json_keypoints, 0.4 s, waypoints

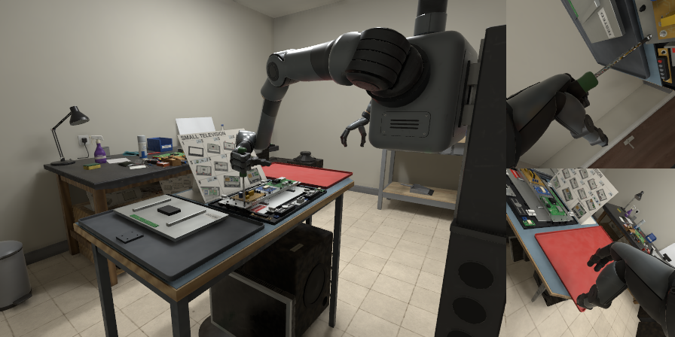R 447 -535 184, 0 0 -100, 86 51 0, 63, tips 16 7 123, 27 86 125, 6 86 125, -16 86 121. L 455 189 180, -97 15 -17, -18 -97 18, 30, tips 17 6 123, 24 -40 68, 6 -40 65, -13 -40 60. Base. Camera -131 809 370, 67 -71 -22, -73 -69 -1
{"right": {"points": [447.2, -535.8, 304.0, 411.7, -556.4, 183.9, 482.6, -514.0, 184.1], "thumb": [16.5, 7.1, 123.4], "index": [27.1, 86.0, 124.7], "middle": [5.6, 86.2, 124.8], "ring": [-16.1, 86.0, 121.2]}, "left": {"points": [571.5, 170.8, 199.8, 450.1, 165.2, 184.1, 459.2, 213.3, 175.2], "thumb": [16.6, 6.3, 123.5], "index": [24.5, -40.3, 67.9], "middle": [5.6, -39.5, 65.0], "ring": [-13.2, -39.9, 60.0]}, "base": [0.0, 0.0, 0.000]}

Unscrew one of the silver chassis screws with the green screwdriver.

{"right": {"points": [445.2, -534.7, 303.9, 411.1, -556.0, 183.6, 481.3, -513.5, 184.2], "thumb": [16.7, 7.7, 123.4], "index": [27.3, 85.3, 124.7], "middle": [5.6, 86.8, 124.6], "ring": [-16.3, 86.0, 121.2]}, "left": {"points": [572.5, 169.5, 203.5, 450.9, 166.4, 188.2, 461.3, 214.8, 179.1], "thumb": [16.5, 6.0, 123.5], "index": [24.4, -40.9, 66.2], "middle": [5.6, -41.0, 59.9], "ring": [-13.2, -40.6, 59.0]}, "base": [0.0, 0.1, 0.000]}
